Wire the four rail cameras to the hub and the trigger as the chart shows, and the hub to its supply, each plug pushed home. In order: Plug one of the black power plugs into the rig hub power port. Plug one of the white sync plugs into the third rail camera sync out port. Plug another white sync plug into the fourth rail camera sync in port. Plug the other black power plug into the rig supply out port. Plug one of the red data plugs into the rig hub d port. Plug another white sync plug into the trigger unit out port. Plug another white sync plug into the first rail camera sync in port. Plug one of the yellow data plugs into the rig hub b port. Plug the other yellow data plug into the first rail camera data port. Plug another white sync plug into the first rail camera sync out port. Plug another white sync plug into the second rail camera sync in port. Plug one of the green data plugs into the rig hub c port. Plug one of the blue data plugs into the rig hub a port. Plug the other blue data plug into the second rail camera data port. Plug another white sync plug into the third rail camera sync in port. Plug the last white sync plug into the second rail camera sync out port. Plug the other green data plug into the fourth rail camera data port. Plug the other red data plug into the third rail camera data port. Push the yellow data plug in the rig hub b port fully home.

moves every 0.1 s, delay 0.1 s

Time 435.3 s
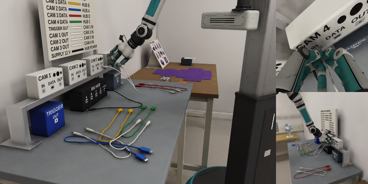C517 R463559583430569521566573480010t500490644i510499644m507512647r492512646l490498644e557428569

R501498499t500504498i492502496m494491495r505492495l507501496
R502498499t500501500i500501500m500501500r500501500l500501500
R503498499t500500499i500501500l500501500
R504498499t500500499i500500499m500501500r500501500l499500500
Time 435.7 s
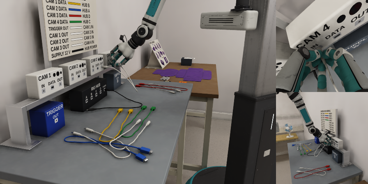C517 R464559583430568521565573480012t500489645i511498645m508513647r492512646l489498645e557427568

R505499498i499500499m499499499r501499499l501500499
R505499499i499500499r500499499l500500499
R504498499t500497500i503499499m502502499r498502499l497499499
Rt500492501i508497500m505506499r496506500l492497501
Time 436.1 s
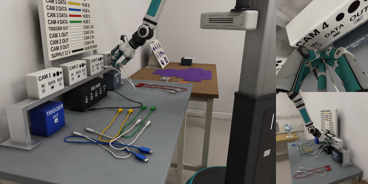C517 R465559583430568521565573480012t500488644i512498645m508513647r491513646l489498644e558427568

Rt500488502i514494501m508510500r493509501l488495502
Rt500489502i511495502m506507501r495507501
Rl493497502
hold
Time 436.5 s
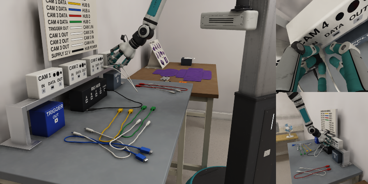C517 R465559583430568521565573480034t500476646i523493646m515521647r486521647l478494646e558426568

R504492500500501500500t500498500i502499501r499501500l497498501
R509479499500502499500t500498500r499501500
R514473499499505498500t500497500i502499500m501501500r498502500l497499500
R517477499498509496500t500498500
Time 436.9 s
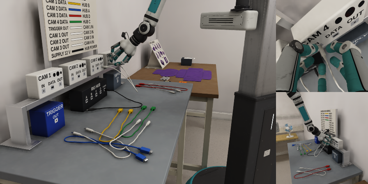C517 R467554583431569522565573479037t500473647i526492647m516522647r485522647l475492647e560423568

R518483499498511494500r499501500
R518485499498512494500
R519486500497513494500t500499500i501499500m501501500r499501500l499499500
R520488500496515494500
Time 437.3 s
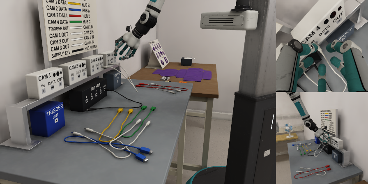C517 R475546583440574530566567466040t500472646i527491646m516522647r483523647l473492647e565414565

R521490501496516493500
R522490502495517493500
R523490503495519493500t500501500i500501500r501499500l501500500
R523493504495524494500m499500500
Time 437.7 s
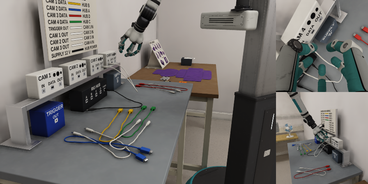C517 R484542583456582537561558446043t500471647i527491646m517523647r483524647l472491647e570408563

R522496505494531495500
R523499505493535495500t500501500i499500500m499499500r501499500l501501500
R527500507491541495500t500502499i497501499m498496498r502497499l503501499
R531500510490546496500t500505498i493502497m495492496r505493497l508503497
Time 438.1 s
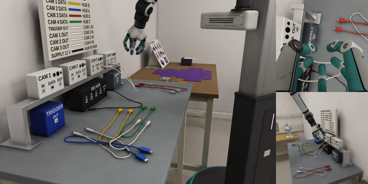C517 R494541585481588543533547418040t500472646i527491646m516523647r484523647l473491647e571407562

R532500512490549498500t500501500i498500500m499499500r501499500l501500500
R531500513490549500500t500501500i498500500m498498500r501498499l503501499
R531500513491545502500t500498502i503499502m502503502r499502502l498499502
R529499512492539503500t500502501i499501501m499499501r501498501l502501501
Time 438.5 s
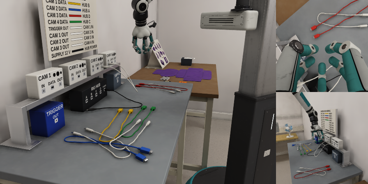C517 R507542590509594532470533410033t500475646i524492646m514519646r486519645l477493646e570407567

R522500508495528502500t500504501i497501501m498497501l503501501
R514499504497518501500t500505500i495502500r503496500l505502500
R508499501498511501500t500506500i495501500m497496500r503496500l505502500
R505500501499506501500t500506500i495502500m497496500r503496500l505502500
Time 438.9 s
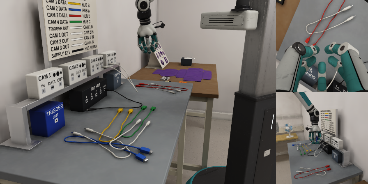C517 R515542593516597520438526426027t500478647i521493647m512517647r488517647l480494647e573405572

Ri495501500
Rt500504498i495502498m497495498r503496498l505502498
R502499500t500501500i498501500m499499500r501499500l501500500
hold
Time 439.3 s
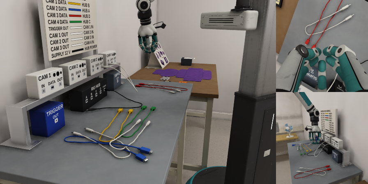C517 R516542593516597519436525428016t500484646i516495646m509513646r491513646l485496646e573405573

hold
B498502500
B494506500
B490510500
B486513500
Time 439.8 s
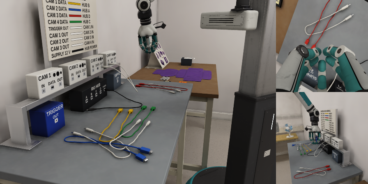C517 R516542592516597519436525428017t500484647i516495647m509513647r490513647l485495647e573405572

B482517500
B478521500
B475524500
B472527500
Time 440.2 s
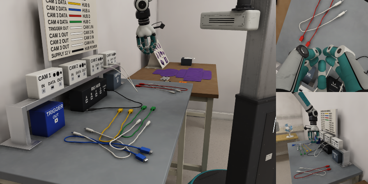C517 R513542582516597519436525428017t500484647i516495647m509513647r490513647l485495647e570405562

B469529500
B467531500
B465533501
B464534501
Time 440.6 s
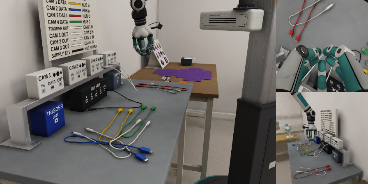C517 R508542564516597519436525428017t500484647i516495647m509513647r490513647l485495647e565405544

B463535500
B463536500
B463536500
B463535500
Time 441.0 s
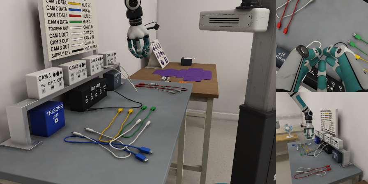C517 R502542543516597519436525428017t500484647i516495647m509513647r490513647l485495647e559405523

B464534500
R502498500 B466532500
B468530501
B470528501
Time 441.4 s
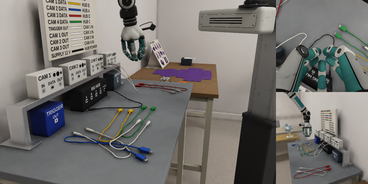C517 R496542523516597519436525428017t500484647i516495647m509513647r490513647l485495647e553405503

B473526500
B476523500
B480520500
B483516500
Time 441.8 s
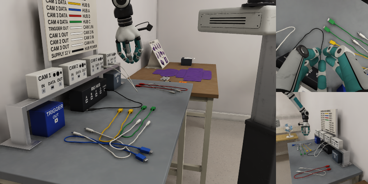C517 R492542507516597519436525427017t500484647i516495647m509513647r490513647l485495647e549405487

B487512500
B491508500
hold
hold
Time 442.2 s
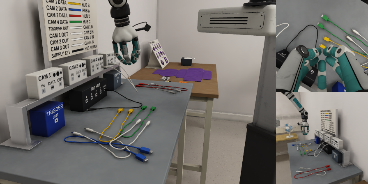C517 R490542499516597519436525427017t500484647i516495647m509513647r490513647l485495647e547405479

hold
hold
hold
hold
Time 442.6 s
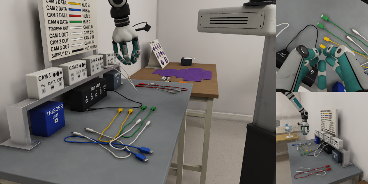C517 R490542499516597519436525427017t500484647i516495647m509513647r490513647l485495647e547405479

hold
hold
R502500500500502500500t500501500i499500500m500499500l501500500
R502504503500512500500t500504500i496501500m498496500r502497500l504501500
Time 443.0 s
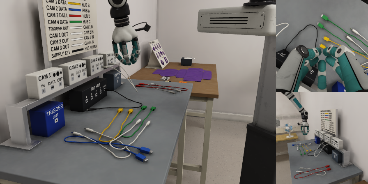C517 R489542499516597519436525428017t500484647i516495647m509513647r490513647l485495647e547405479

R503510506501523499500t500504498i496501498m497496498r502496498l504502498
R503514509501534499500t500508496i488504494m493490494r507490494l512504494
R502517512501542499500t500502500i498501500m499498500r501498500l502501500
R503517513500545499500t500501500i497501499m498498499r502498499l503501499
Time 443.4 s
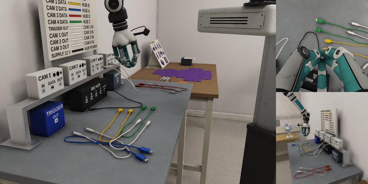C517 R490547502524596512413527458006t500489645i511497645m506509645r493509645l490497645e543409482

R504518513500546498500t500507496i489503494m493491494r506491494l511503494
R504518513500546498500t500501500i499500500m500499500r501499500l501500500
R504518514500546499500t500504498i494502497m496495497r503495497l506502497
R503519514500546499500t500509495i488504492m492489492r508490493l513504492
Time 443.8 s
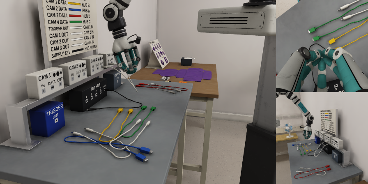C517 R491555507529596494407530523007t500489646i511496646m506509646r493509646l490497646e539418491

R503520513499545499500t500499500i500501500m501500500r500501500l501500500
R503520513499545499500t500499501i501500501m501501501r500500501l499500501
R503519514498546499500
R502520515498546500500
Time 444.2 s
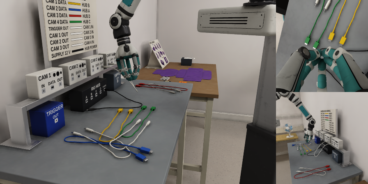C517 R492564512520595475443532576009t500488647i512496647m507510647r493510647l489496647e538425501

R502522515499545500500r501499500
R502521515499545500500
R502520515498546501500
R503521515499546501500
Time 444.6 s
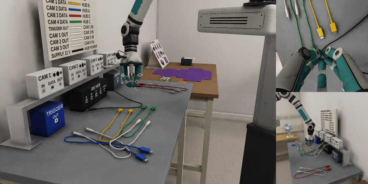C517 R491574519500594466504534594009t500488647i512496647m507510647r493510647l489496647e540429511

R504523514499545501500
R504528511499542502500
R505533508500538502500
R505533504500529501500
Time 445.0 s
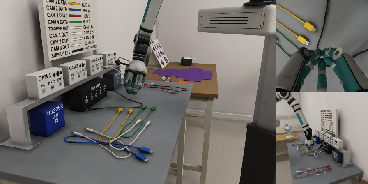C517 R492585524477593471560537571009t500488647i512496647m507510647r493510647l489497647e542434518

R504527502500519500500
R503518501501510500500
R502512500
R501507500
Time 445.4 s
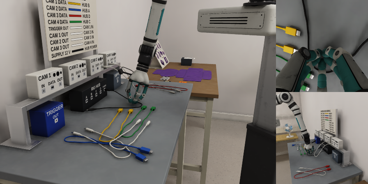C517 R493596526471593478576536554009t500488647i512496647m507510647r493510647l489497647e541441520

R500504500
hold
hold
R507501503
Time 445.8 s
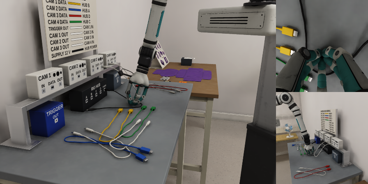C517 R492598526471593478576536555008t500488647i512496647m507509647r493509647l489496647e540443520

R513501508
R518500511
R519500512
R519500512
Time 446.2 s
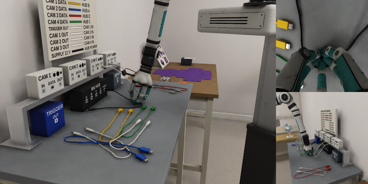C517 R497598530471593478576536555007t500488647i512496647m507508646r493509646l489496647e542443523

R518500511
R518501511
R519501511m499501500
R520501511
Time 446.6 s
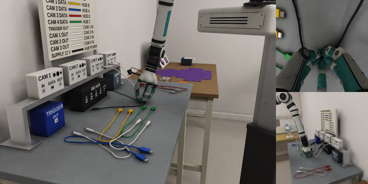C517 R504598535471593478575537555007t500487647i512495647m508507646r494508646l489496647e546443527

R521500511m497503500
R521499511r499502501
R522499512r498502501
R521499512m495504500
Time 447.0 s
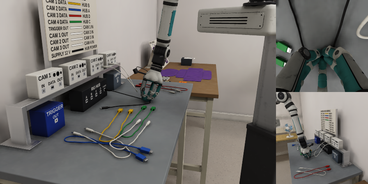C517 R511598541471593478575537555007t500487647i513495648m509507646r495509646l489496647e551442532

R519498510r497501501
R509492503m495505501
R498484495501500498500t500499499i500501499m496506501r497502501l499499499
R488473490503500496500t500496499i503499499m502505500r497503499l496498499
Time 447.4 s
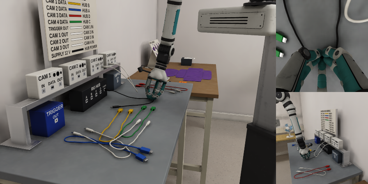C517 R516596544471593478576536555010t500488647i512496647m506511647r492511647l488497647e555441535

R482468487505501493500t500499500i501500500m502500500r501500499l499499500
R473475485505503493500t500497500i503499500m504501499r499502499l497499500
R465486483504504493500t500495500i506498500m505503500r497504500l494498500
R462492481504505493500t500497500i503499500m503502500r498502500l497499500
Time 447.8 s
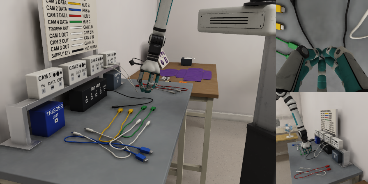C517 R506585538479597485580526554015t500485647i514496646m508513646r491512646l486495647e550430525

R460493481504506494500t500495500i505498500m504504500r497504500l495498500
R463493482503506495500t500498500i502499500m501502500r499502500l498500500
R473495485502505496500t500495500i505498500m503504500r497504500l495499500
R484497489502503498500t500498500i502499500m501502500r499502500l498499500
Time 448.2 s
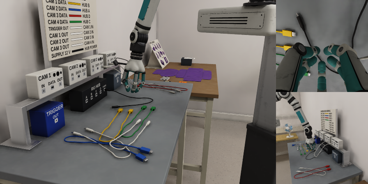C517 R490583531487599492586515549025t500480646i519494646m512516646r488516646l481494646e541431513

R491498494501502499500t500496500i505498500m503504500r497504500l495498500
R496499496t500493500i507498500m504506500r496506500l493498500
R499499498500501500500t500490500i510497500m506508500r494508500l490497500
hold
